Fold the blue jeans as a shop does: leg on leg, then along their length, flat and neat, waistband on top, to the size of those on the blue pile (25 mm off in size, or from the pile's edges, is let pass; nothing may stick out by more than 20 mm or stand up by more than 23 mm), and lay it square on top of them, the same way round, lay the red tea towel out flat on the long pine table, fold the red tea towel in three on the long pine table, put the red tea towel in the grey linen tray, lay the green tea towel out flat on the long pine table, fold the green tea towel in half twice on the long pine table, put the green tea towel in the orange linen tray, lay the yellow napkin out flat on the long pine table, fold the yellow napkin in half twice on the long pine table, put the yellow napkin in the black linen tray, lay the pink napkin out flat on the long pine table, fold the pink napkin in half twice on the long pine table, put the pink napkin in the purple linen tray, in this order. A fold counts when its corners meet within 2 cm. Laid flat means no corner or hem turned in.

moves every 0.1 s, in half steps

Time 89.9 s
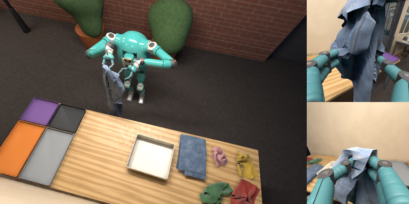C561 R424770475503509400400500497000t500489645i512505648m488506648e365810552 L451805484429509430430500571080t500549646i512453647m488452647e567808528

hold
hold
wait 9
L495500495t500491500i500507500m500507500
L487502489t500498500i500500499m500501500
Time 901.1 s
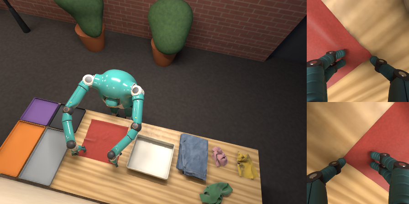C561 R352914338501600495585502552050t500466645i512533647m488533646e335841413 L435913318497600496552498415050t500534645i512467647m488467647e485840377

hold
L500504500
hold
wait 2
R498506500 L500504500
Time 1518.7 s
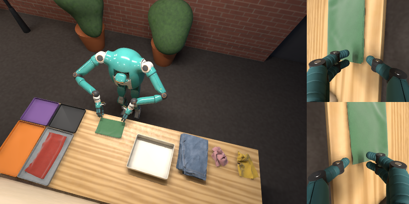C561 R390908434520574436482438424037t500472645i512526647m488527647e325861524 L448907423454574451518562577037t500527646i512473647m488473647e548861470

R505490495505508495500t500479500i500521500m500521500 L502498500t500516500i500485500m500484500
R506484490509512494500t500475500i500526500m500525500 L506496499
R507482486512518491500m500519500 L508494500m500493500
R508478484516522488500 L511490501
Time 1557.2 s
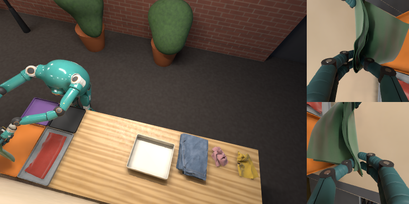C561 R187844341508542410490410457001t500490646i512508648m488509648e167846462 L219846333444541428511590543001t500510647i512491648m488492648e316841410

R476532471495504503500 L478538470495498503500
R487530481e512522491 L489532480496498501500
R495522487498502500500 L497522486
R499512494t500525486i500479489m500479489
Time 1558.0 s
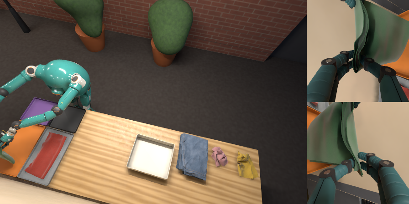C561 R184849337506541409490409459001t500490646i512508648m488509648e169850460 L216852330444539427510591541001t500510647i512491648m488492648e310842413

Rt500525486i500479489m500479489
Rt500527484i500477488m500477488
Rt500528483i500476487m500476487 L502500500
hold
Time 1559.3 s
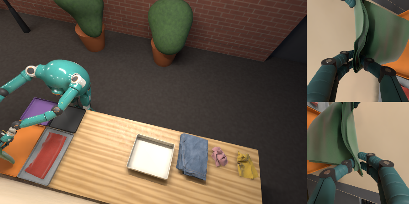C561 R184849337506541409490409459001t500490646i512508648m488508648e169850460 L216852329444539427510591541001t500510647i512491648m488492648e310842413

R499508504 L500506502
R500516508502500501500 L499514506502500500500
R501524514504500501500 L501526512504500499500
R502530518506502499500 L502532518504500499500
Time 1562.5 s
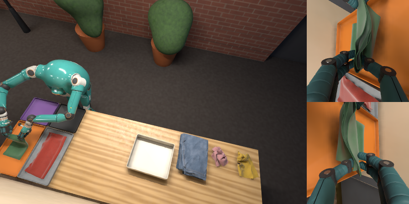C561 R192891372515565425485427433001t500490646i512508648m488508648e156862484 L224892365448563443516573566001t500510647i512491648m488492648e326868414

R507542535509498496500 L508536531510500498500m500523488
R509544535509498496500 L508536531510500498500
R509546537509498496500 L508536531510500498500
R509546537508498498500 L508538533510500498500e507528513
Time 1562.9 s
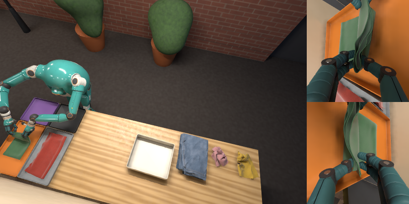C561 R194901380519569430483432429001t500490646i512508648m488508648e155864490 L226900372449568447517568571001t500510647i512491648m488492648e328872415

R507544535508498498500 L511540534510500498500
R506538532510500498500 L509538529508500498500
R504532524510500498500e501514512 L507532521508500498500
R504524516506500499500e502512508 L506526515
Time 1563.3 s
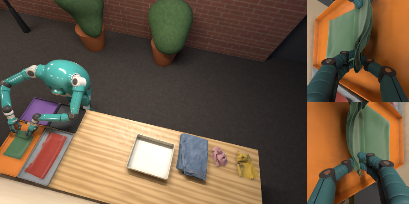C561 R195909386520573435483437424001t500490646i512507648m488508648e154866493 L227908378450572452518563576001t500510647i512491648m488492648e330877418

R502516510504500499500 L502518510504500499500
R499506504 L501508506
hold
R500502500
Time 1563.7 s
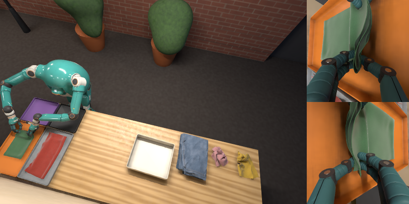C561 R196911388520574436483438423001t500490646i512507647m488508648e154866494 L228910380450573453518562577001t500510647i512491648m488492648e330879418

hold
hold
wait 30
R498490490 L498494490
R496482483t500511495i500492496m500492496 L496488483t500476487i500518491m500517491
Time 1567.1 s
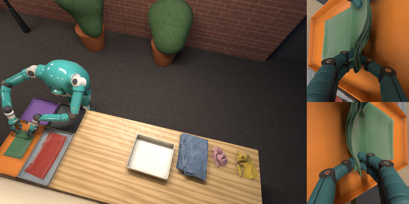C561 R196910386520574436483438423001t500489646i512507647m488508648e154866493 L227909378450573453518562576002t500510647i512491648m488492648e330878418

R497482480t500497498i500506499m500506499 L495486481t500496495i500501497m500499497
R499490486t500484499i500519499m500518499 L497490486t500515499i500484499m500483499
Rt500480499i500521499m500520499 L499494496t500520499i500480499m500480499
R501500504t500483500i500518500m500517500 L501500506t500521500i500479500m500480500
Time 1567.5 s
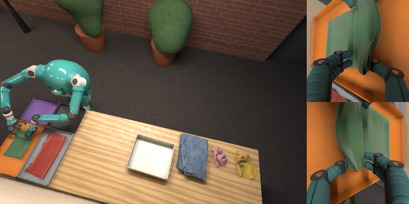C561 R195908384520574436483438423032t500474645i512524646m488524647e155865491 L227908376450573453518562577030t500524645i512477647m488478646e329876417

R503502512t500492500i500509500m500508500 L503502514t500511500i500489500m500489500
R504500517i500503500 L504500517t500503500i500496500m500496500
R505498519 L505500519
R505498519 L505500519
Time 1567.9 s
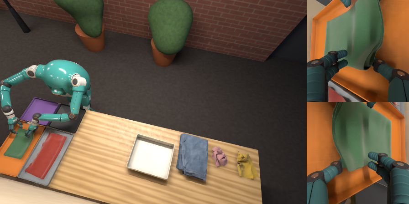C561 R196908388520574436482438423042t500470645i512529646m488529647e154865493 L228908380450573453518562577043t500531645i512470646m488471646e330877417

R505494521 L505492521
R506486523 L506482523
R506480525 L506478525
R506482523 L504480524
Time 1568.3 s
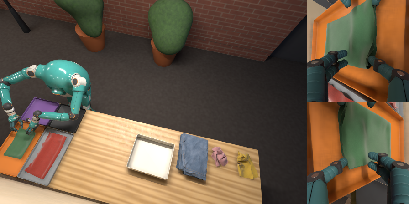C561 R197905393520574436482438423042t500470645i512529646m488529647e152863497 L229904385450573453518562576043t500530645i512470646m488471646e331877417

R501488514 L503488514
hold
hold
hold
hold
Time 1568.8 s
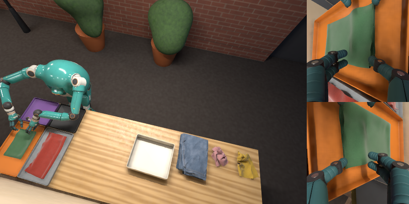C561 R197904394520574436482438423042t500470645i512529646m488529647e151861498 L230903386450573453518562577043t500530645i512470646m488471646e332877417

R503492505502502500500 L507486502504498499500
R507484511502504500500 L518470506506494499500e505494497
R506476515502506501500 L535452510510490500500
R507472519504506501500 L548444513513486501500
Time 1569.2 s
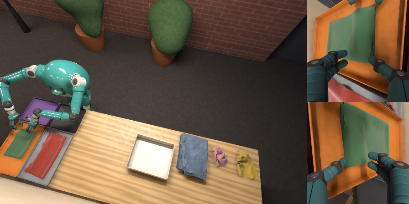C561 R198901396518575436480439423042t500470645i512529646m488529647e151859499 L234898388452575454515558580043t500530645i512470646m488471646e333875416

R507470521506508501500 L556438511515480502500
R506474523506508499500 L563444511517476502500
R504476524506508499500 L568448510517472502500e523490492
R502480524506508501500 L570454508517472502500e531482490
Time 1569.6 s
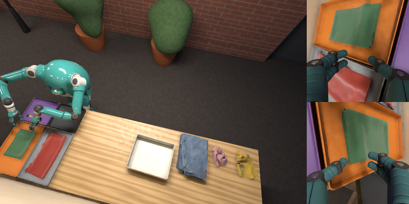C561 R199895401515577438476443422042t500470645i512529646m488529647e150855500 L247885390458579455499549587043t500530645i512470646m488471646e339872414

R500486518504506501500 L559466504513478503500e534470486
R500492510504504499500 L542476502509484502500e526474489
R499498504 L521490501
L506494501502496500500
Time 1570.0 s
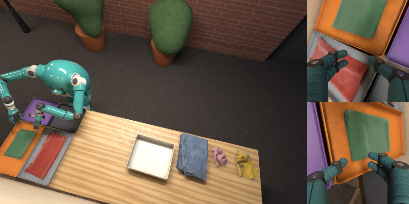C561 R199893404513579440473445421042t500470645i512529646m488529647e149853500 L257879391462581456488543590043t500530645i512470646m488471646e344867412

hold
R500500500
Rt500496500i500504500m500505500 Lt500505500i500496500m500495500
R500496500500504500500t500495500i500505500m500506500 L504498499502498500500i500495500e503492497
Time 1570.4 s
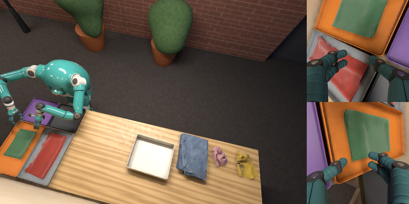C561 R199893404513579440473445421046t500468645i512531646m488531647e149853500 L257879391463582456487542590047t500532645i512469646m488469646e344867412

R500492502501510498500 L510496500502492501500e511486493
R503488503502516493500i500503500 L519492502503486503500e518478491
R505484503504520491500 L527490502505482505500e525472492
R507480502505526488500 L537486501508476506500e531468492
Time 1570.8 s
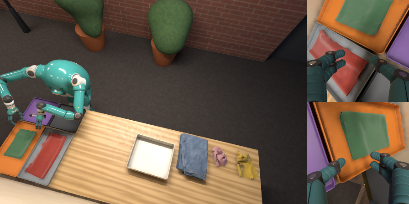C561 R200890405509580440460448424052t500465645i512534646m488534647e149853499 L262877391466582454475539589052t500535645i512466646m488466646e348863410

R509480504505530486500 L544490502510472506500e535468493
R514478507505532486500 L548490503510470506500e536468495
R516476508505532486500 L548488505510470506500e538466497
R520476507507532486500 L551492506510472506500e541468500
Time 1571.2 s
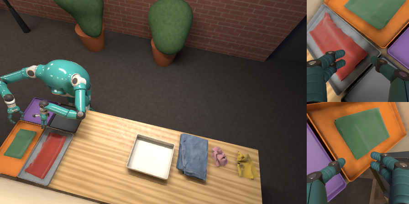C561 R203885406504581442438457435052t500465645i512534646m488534647e151854494 L272875392472584453454531583052t500535645i512466646m488466646e356856409

R523478509507532486500 L553492507510472506500e544466502
R523480511505532488500 L555492507510470506500e548458505
R524482515505532486500 L557492505510470506500e551452508
R528480514506530484500 L559492504508470506500e552466512
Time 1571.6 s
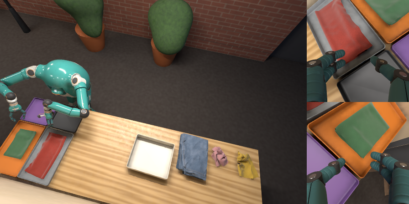C561 R208881409499584445420467451052t500465645i512534646m488534647e153855487 L285873393478586453435523573052t500535645i512466646m488466646e367847410

R534484514508528484500 L563494505508470508500
R545482514506526484500 L567494506509468510500
R555482515506522482500 L570494508507468511500
R570482518505520480500e530500445 L571494513507468511500
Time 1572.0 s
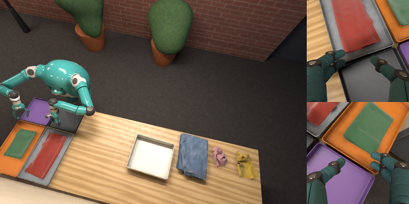C561 R218877412501586449408480465052t500465645i512534646m488534647e158856478 L300872395482587453419514556052t500535645i512466646m488466646e379845415

R584486516505520478500e529476441 L570494518507466511500
R593488518505520478500e534464436 L572496517507466511500
R595488520507520480500e541462434 L572500515506468509500
R588488515506518482500e546468437 L565500515506472509500
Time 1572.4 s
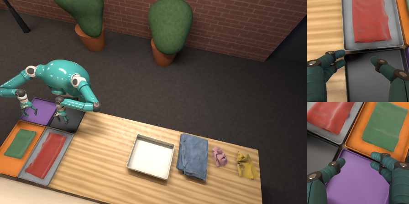C561 R238874416506588452402496479052t500465645i512534646m488534647e166850464 L315871399487588453406505535052t500535645i512466646m488466646e393843423

R577488512504516484500e542466446 L557498515504476509500
R558494510503512489500e536480460 L544502512503482505500
R541492506502506491500e528490472 L529500507503488503500
R521496503 L513500503
